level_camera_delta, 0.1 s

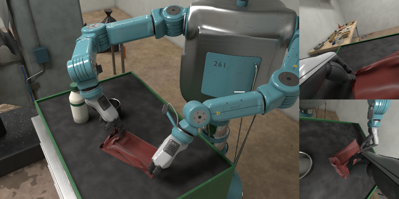R -154 611 654, -29 94 17, 81 33 -49, 0, tips 33 78 94, 29 110 121, 6 40 64. L 12 671 526, -31 94 15, 46 1 89, 0, tips 17 -39 126, 19 -52 126, 7 -45 63. Camera 687, 0 61 80, 100 0 0

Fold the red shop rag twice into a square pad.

R507497499500500499500t500500501i500500500m500500500 L500502500500500500500t499485495i501514495m500500500
